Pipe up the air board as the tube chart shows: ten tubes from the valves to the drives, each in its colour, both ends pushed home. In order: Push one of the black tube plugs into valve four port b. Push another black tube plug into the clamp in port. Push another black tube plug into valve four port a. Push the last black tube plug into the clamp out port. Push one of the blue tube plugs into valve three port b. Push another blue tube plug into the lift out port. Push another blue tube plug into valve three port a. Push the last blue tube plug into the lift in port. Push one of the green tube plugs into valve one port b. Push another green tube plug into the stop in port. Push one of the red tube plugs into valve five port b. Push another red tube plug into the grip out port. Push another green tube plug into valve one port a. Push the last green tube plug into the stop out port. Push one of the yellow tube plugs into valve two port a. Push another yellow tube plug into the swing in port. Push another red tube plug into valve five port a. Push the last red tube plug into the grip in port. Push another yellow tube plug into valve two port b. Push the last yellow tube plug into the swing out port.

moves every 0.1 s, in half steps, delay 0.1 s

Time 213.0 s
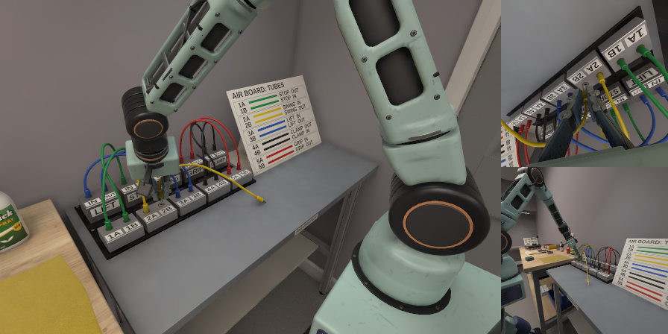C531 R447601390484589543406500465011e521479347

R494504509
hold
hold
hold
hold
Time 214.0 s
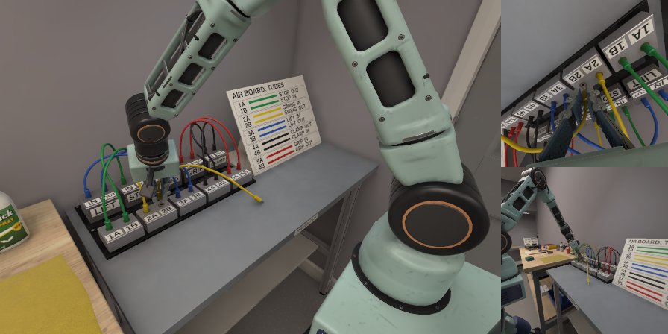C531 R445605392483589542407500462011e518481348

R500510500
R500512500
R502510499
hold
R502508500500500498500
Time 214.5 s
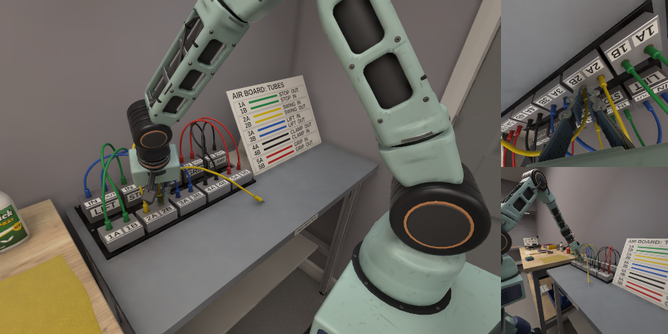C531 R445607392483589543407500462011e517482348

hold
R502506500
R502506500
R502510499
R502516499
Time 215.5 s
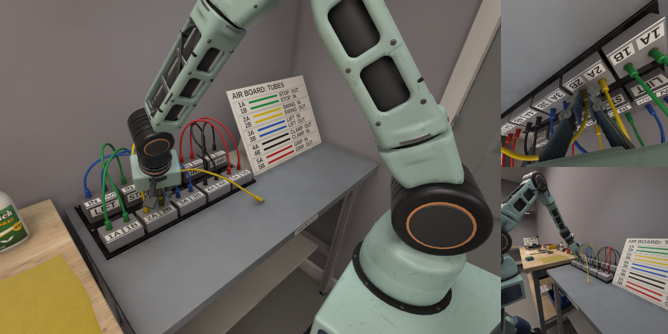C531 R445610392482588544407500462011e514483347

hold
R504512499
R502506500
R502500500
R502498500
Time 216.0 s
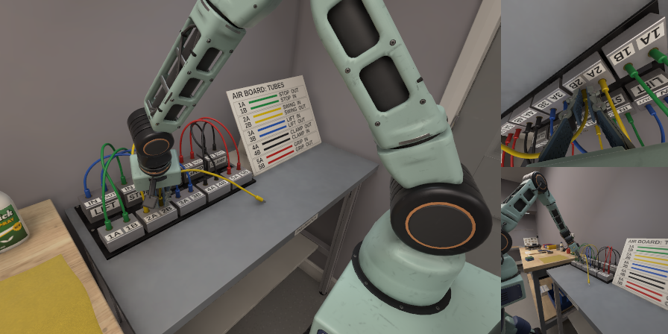C531 R445610392483588544407500462011e515483348

R502496500
hold
hold
R500500500500500500500
hold
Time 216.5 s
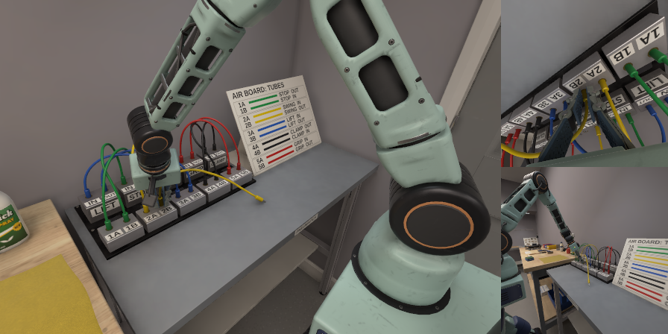C531 R445610392483589543407501462011e515483348

hold
hold
R500500500500500500510
R500500500500500500509
hold
hold
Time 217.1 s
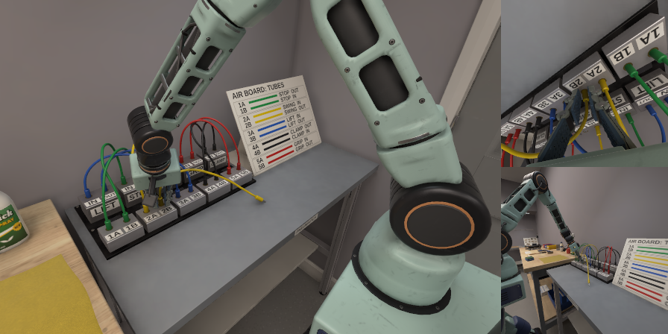C531 R445610392483589543407501462020e515483348

R503492495
R513472480498498500500
R527452471495492497500
R549440474487478493500
R566442482480466487500
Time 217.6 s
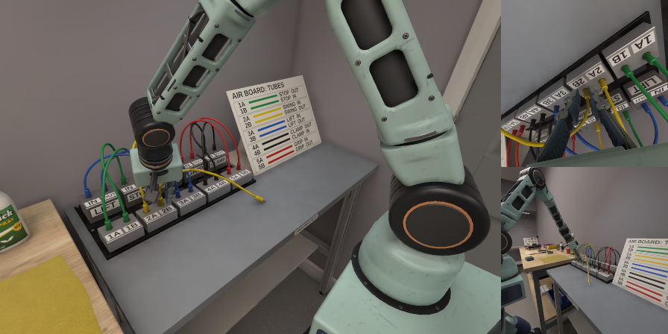C531 R448604389483590541408501460020e521479347

R577450497477458484500
R579460506474452480500
R581468515475450476500
R580476518475448474500
R582484525476446470500
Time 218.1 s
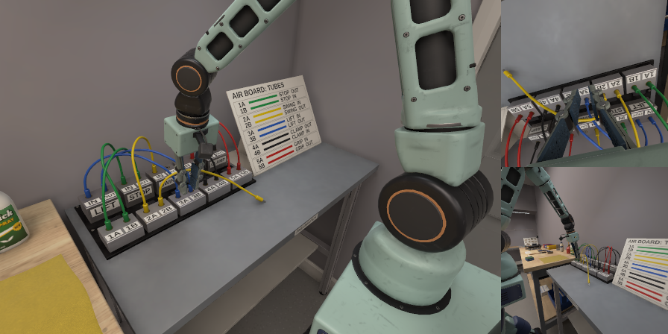C531 R469592388487598516431502428020e544471352

R583496533481446469500
R580508543485446468500
R581518549488446464500
R578530555492446463500
R573540556496448464500
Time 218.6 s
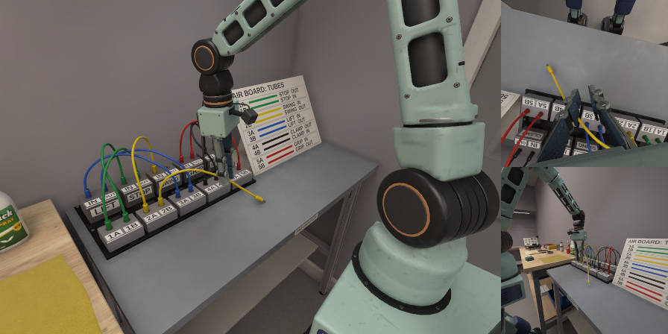C531 R491591397513599498475502403020e547474364

R566548552500450465500
R556554550503454468500
R544552541504458474500
R530542530504468481500e478526526
R515522514
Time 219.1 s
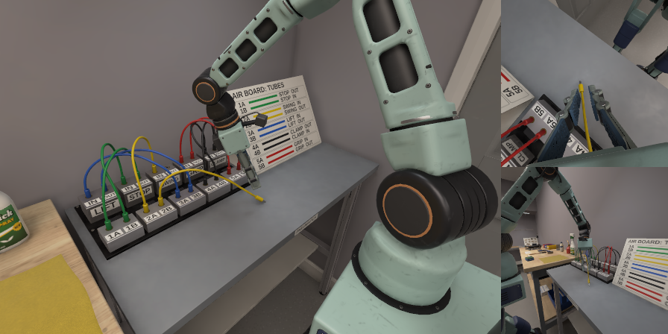C531 R507604411541591509519501402020e540483375

R503508505503496497500
hold
hold
R504522501500506500500
R505542503500514500500
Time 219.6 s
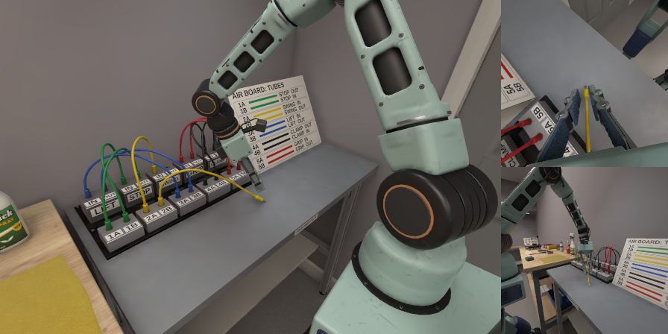C531 R509607413544589514526502404020e538485377

R501542504500512500500
R500532502500506500500
R502522500
R501518502
R500514502500500500500
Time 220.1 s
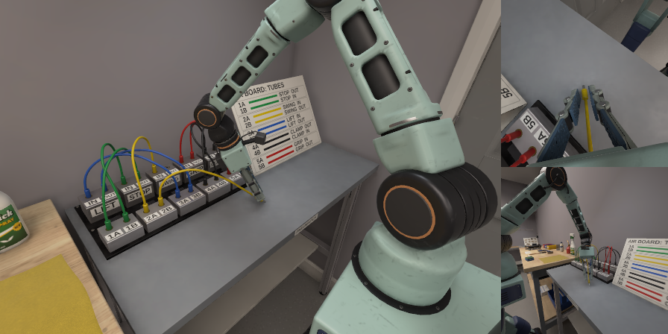C531 R510616413546588510519501402020e534491382

R500510500
hold
hold
R500500500500500500480
hold
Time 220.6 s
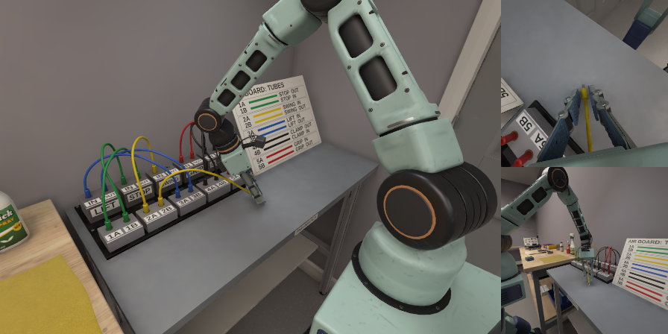C531 R510618414546588510519501402020e534492383

hold
hold
hold
hold
hold
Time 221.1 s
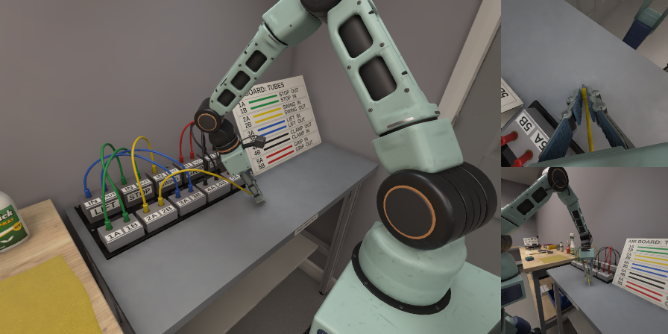C531 R510618414546588510519501402011e534492383

hold
R494476501500500502500
R484450498499502504500
R470430497498504510500
R458424496497506514500
R444416495496508519500
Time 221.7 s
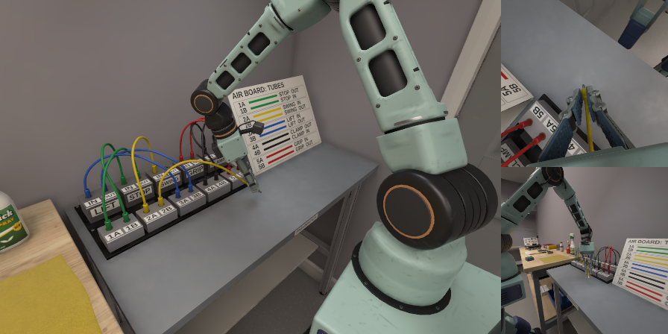C531 R505607413541591509517502401011e537487379

R433414497497510524500
R425414497496512528500e529478480
R418418500495512530500
R412422506497512532500
R408430516498512534500
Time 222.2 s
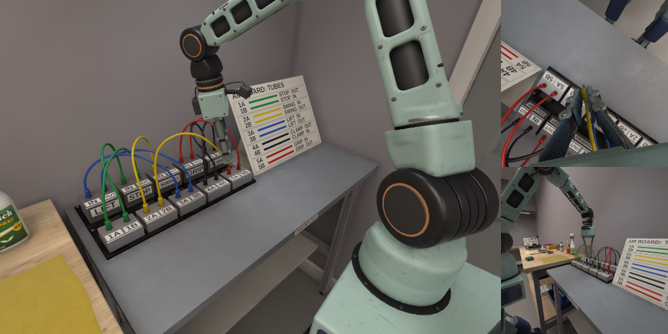C531 R485583413518598503507501400011e544480372

R405446529500514537500
R400464543499514539500
R399498548501514539500
R402530549501514539500
R412556545502512537500
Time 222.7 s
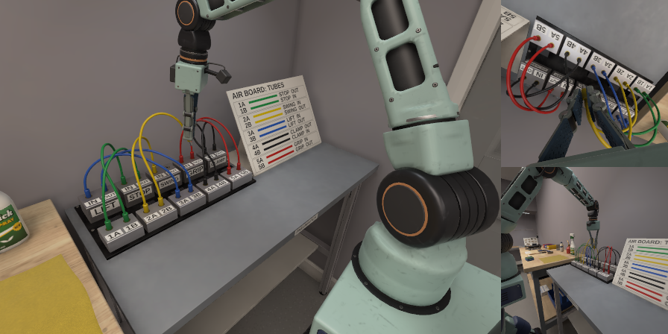C531 R459575422484599502494501400011e543482376

R429570543505510534500e497538547
R446568539504508526500
R461558534504504519500
R474548525503502513500
R484540515502502509500
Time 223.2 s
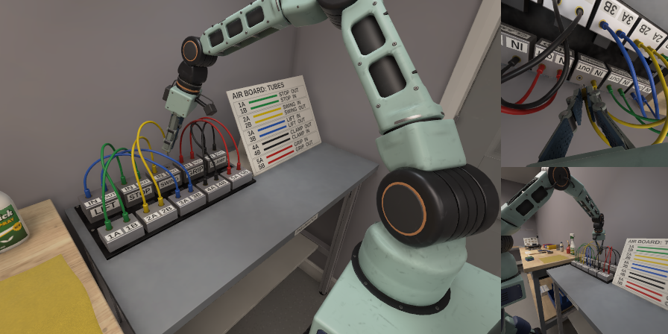C531 R443591433462592506487501401011e541493387

R490532508
R493526503
R496514501
hold
hold
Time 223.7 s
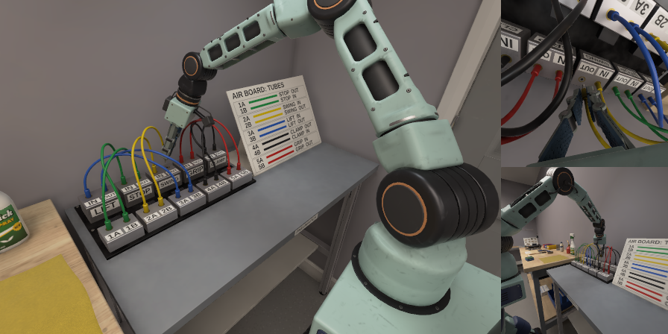C531 R440597435459591507487502401011e539497391

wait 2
R501512502
R501522502
R501522502
R500514500
R500510500
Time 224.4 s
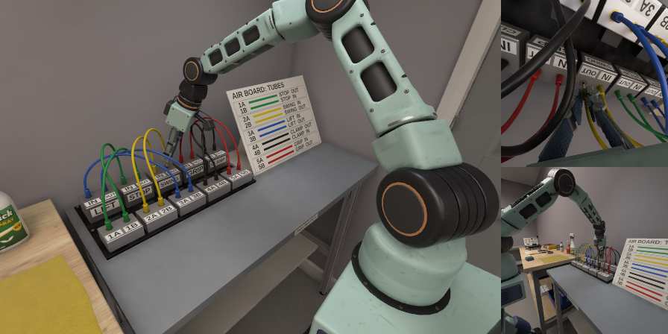C531 R441601435459591507487501401011e539499392

R500512500
R502512500
R502514499
hold
hold
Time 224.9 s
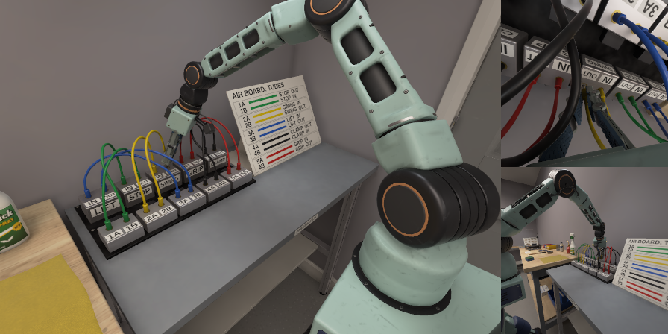C531 R441603435459591507487502401011e538499392

hold
R502514500
R502520500
R504526499
R504530499
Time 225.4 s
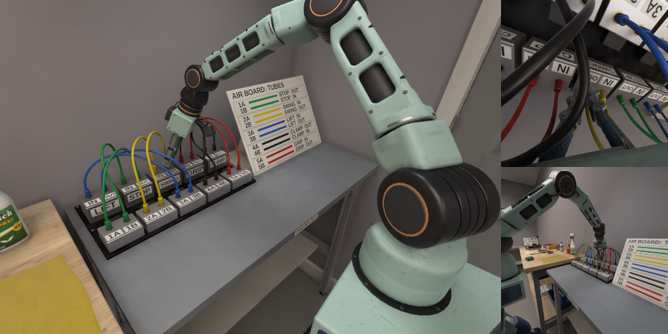C531 R441605435458591507487502401011e538500393

R504532499
R504530499
hold
R504524499
R502516500
R502506500
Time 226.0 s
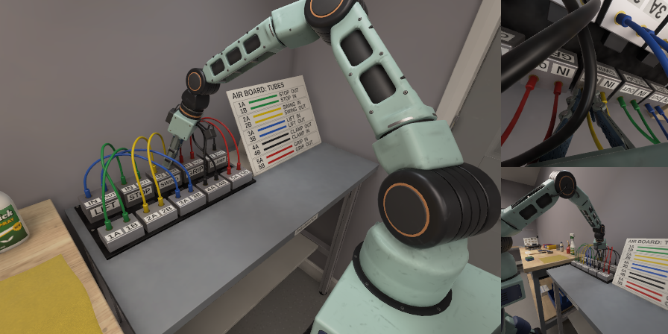C531 R441606435458590508487502401011e538500393

R502500500
R500496500
hold
hold
R502496500500500500510
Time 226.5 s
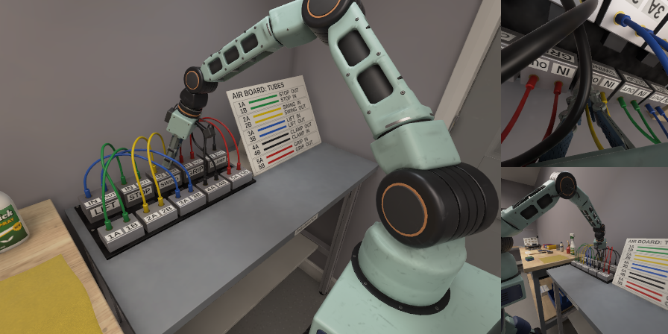C531 R441606435459591507487502401011e538500393

R502496500500500500507
hold
hold
R506490499
R520472494
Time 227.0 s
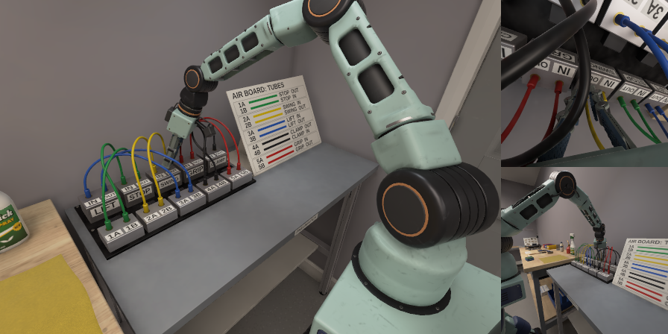C531 R441605435460591507487502401018e538500392

R530452486499500496500
R534436477498498489500
R528424466496498481500
R525414454496498472500
R520408447497496469532
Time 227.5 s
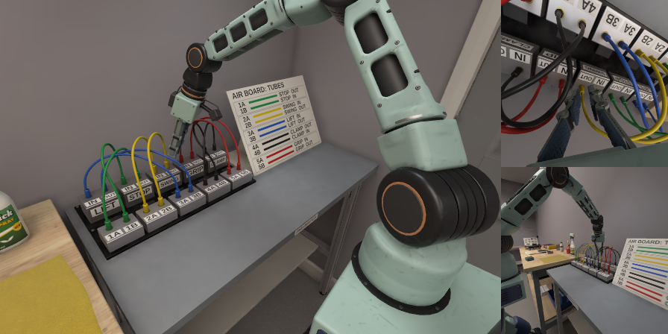C531 R448591430467594506487502401018e542490385

R519406445495496466500
R523406446495496466500e472488469
R529406447495498466500e475490474
R545416463498500475500
R565434486498504489500
